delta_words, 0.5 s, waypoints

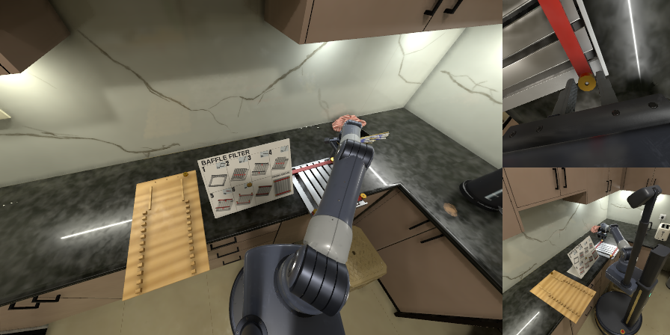R 476 731 641, 0 100 0, -19 0 98, 33. Base. Head 0 52. Camera 787, 0 78 62, 100 0 0

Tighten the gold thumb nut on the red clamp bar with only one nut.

R away 1 cw 44 close 33 B500500500 E500500
